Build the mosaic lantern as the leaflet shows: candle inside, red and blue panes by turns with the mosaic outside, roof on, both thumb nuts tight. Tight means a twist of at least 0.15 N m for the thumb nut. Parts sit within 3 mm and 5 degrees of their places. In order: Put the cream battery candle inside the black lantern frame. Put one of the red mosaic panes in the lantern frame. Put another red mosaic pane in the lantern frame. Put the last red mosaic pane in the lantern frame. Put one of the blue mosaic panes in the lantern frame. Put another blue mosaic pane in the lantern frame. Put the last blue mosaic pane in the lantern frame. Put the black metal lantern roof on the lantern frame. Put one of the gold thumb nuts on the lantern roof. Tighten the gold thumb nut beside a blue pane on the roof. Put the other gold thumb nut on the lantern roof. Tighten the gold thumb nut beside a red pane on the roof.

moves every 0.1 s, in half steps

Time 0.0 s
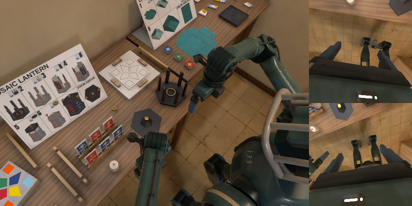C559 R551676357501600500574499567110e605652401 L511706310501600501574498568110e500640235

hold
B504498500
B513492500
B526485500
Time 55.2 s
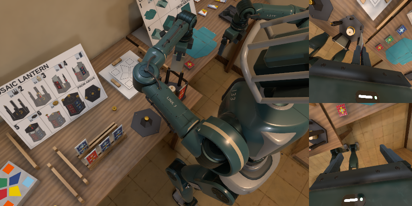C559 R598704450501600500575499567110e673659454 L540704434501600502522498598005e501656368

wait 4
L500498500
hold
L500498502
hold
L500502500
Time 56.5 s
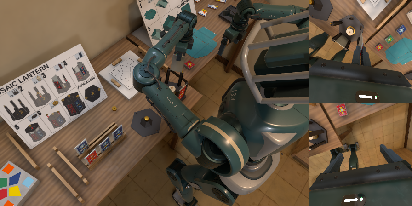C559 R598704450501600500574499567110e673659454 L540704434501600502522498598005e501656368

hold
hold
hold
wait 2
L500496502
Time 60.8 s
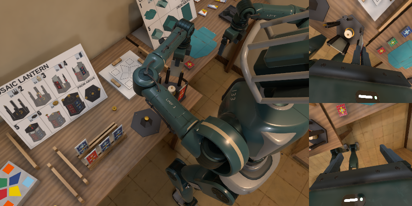C559 R598704450501600500575499567110e673659454 L540714435500600501522499598005e501662368

L502510500
L500510500
L500510500
L500512500
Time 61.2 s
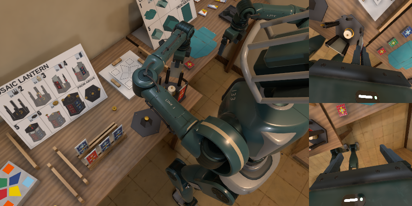C559 R598704450501600500575499567110e673659454 L540717435500600502522498598005e501663368

L500512500
L502510500
L502510500
L502512500
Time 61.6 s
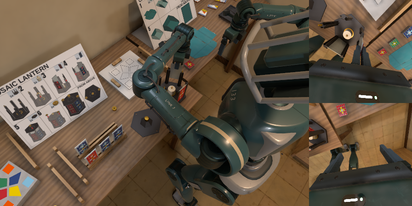C559 R598704450501600500575499567110e673659454 L540719434500600502522498598005e501664368

L500512500
L500512500
L500512502
L500510502e500496500
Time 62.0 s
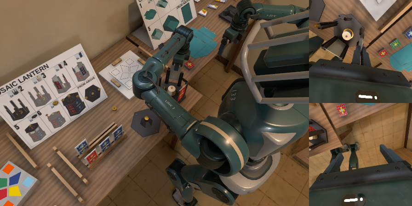C559 R598704450501600500575499567110e673659454 L540722434500600502522498598005e501666368

L500510502
L500510502
L500510500
L500512500
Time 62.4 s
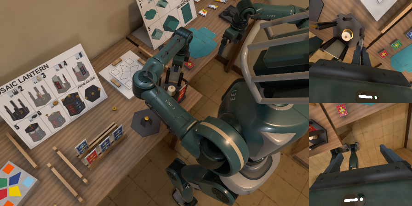C559 R598704450501600500575499567110e673659454 L540724434500600502522498598005e501666368

L500512502
L500510502
L500510500
L502510500
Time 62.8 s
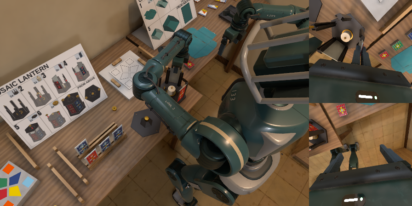C559 R598704450501600500575499567110e673659454 L540727434500600502522498598005e501667368

L500510500
L500510500
L500512500
L500512500
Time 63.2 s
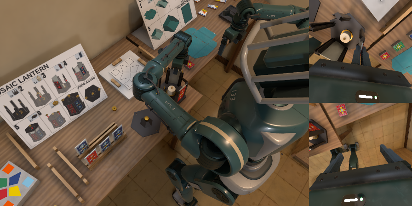C559 R598704450501600500575499567110e673659454 L540729434500600502522498598005e501669368

L500510500
L500510500
L502510500
L502510500
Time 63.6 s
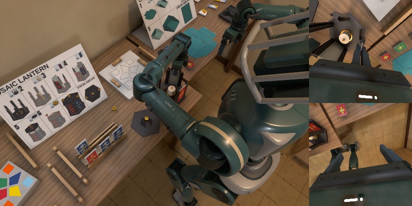C559 R598704450501600500575499567110e673659454 L540732434500600502522498598005e501670368

L500506502
L500504502
hold
hold
L500500500
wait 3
L500500502500500500515
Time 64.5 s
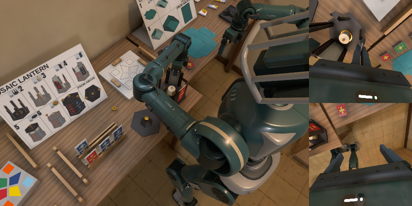C559 R598704450501600500575499567110e673659454 L540732434500600502522498598005e501670368

hold
hold
hold
hold
hold
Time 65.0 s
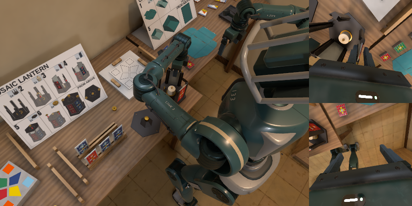C559 R598704450501600500575499567110e673659454 L540732435500600502522498598020e501670368

L498486500
L498466500
L498442502500500500503
L496426499500502500500
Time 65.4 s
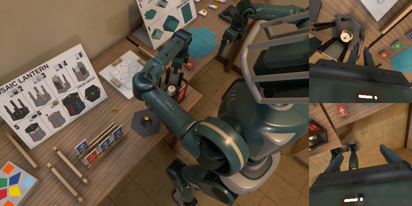C559 R598704450501600500575499567110e673659454 L540724435500600502522498598020e501667368

L485434486500510500500
L472456471500518500500
L458478451498526500500e459482456
Re500500500 L450494439498532500500
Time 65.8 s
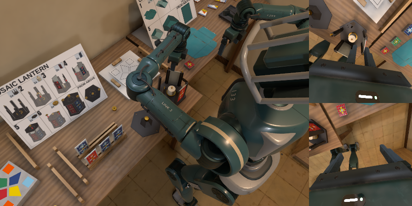C559 R598704450501600500574499567110e673660454 L534714428501600502534498594023e494661362

L447500435500536500500
L447498435500538500500
L449500437498536500500
L449502437498536500500
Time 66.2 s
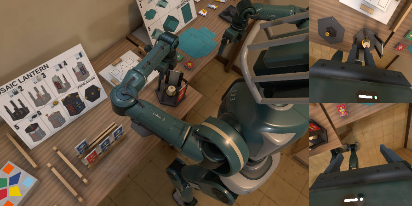C559 R598704450501600500574499567110e673659454 L523714414501600502559497581023e484661347

L448502433498536500500
L448500431500536500500
L448500431500536500500
L448500431498536502500
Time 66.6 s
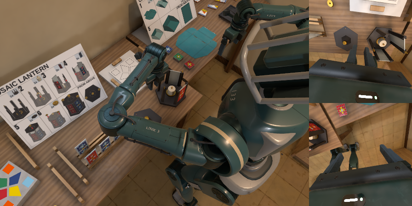C559 R598704450501600500574499567110e673659454 L511714398502600502579497561023e476663329

L446500432498536502500
L445498436500536500500
L447500437500536500500e495496421
L449502435498536500500
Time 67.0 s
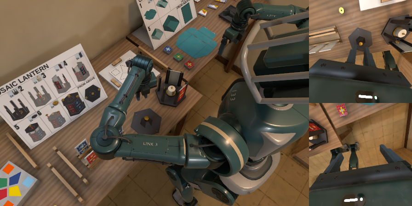C559 R598704450501600500575499567110e673659454 L499714383502600501593498537023e474663311

L447502437498536500500
L445502434500536500500
L445502434500536500500
L447500435500536502500
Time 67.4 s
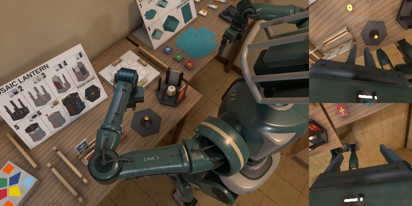C559 R598704450501600500575499567110e673659454 L487714368503600501599497510023e475663294

L447500437500536502500
L448500439498536500500
L447500437498536500500
L447500435500536502500
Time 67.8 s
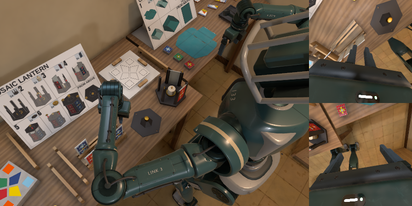C559 R598704450501600500575499567110e673659454 L475714353502600500598497482023e479664280

L449500435500538502500
L451500438500538500500
L449500437500536500500
L449498435500536500500
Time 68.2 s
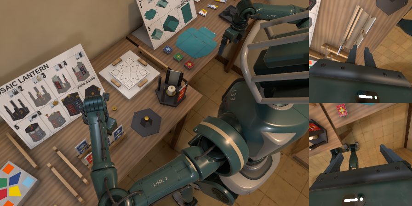C559 R598704450501600500575499567110e673659454 L463714339502600500590498456023e485664269

L447498435500536500500
L450506439500534502500
L462526452498526502500
L477546468498518500500
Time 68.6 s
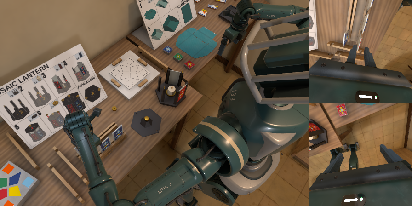C559 R598704450501600500575499567110e673659454 L452716325502600499576498435023e489664263

L489548485
L497538497
L502522502
hold
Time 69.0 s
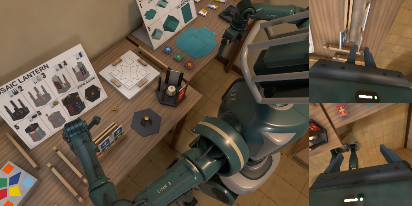C559 R598704450501600500575499567110e673659454 L450725324502600498574497432023e489665263

hold
hold
L498506502
L497516503500500500497
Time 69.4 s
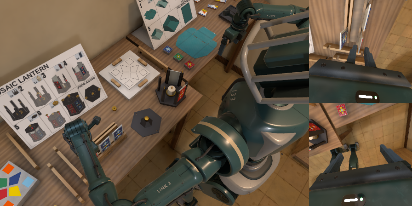C559 R598704450501600500575499567110e673659454 L450726324502600498574498433023e489665263

L500528502
L502534502
L502530502
L500520502
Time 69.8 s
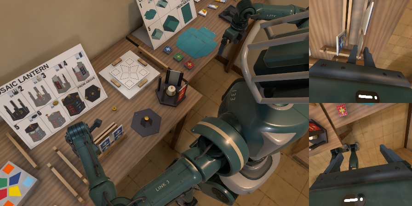C559 R598704450501600500575499567110e673659454 L450732324502600498574497432020e488665264

L500510500
L500504500
hold
hold
L500500500500500500480
